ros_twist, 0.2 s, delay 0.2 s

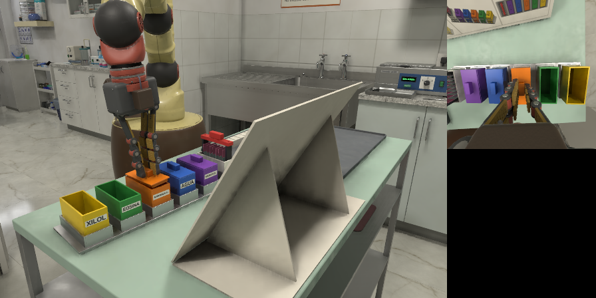R 307 -627 968, 8 5 -100, -43 -90 -8, 13. Base. Camera 654 -1190 1226, -28 90 -32, 95 30 0

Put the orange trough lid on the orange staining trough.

twist: {linear: {x: 0.001, y: 0.003, z: -0.010}, angular: {x: -0.10, y: 0.14, z: 0.00}}
gripper: {position: 0.007}
cmd_vel: {linear: {x: 0.000, y: 0.000}, angular: {z: 0.00}}
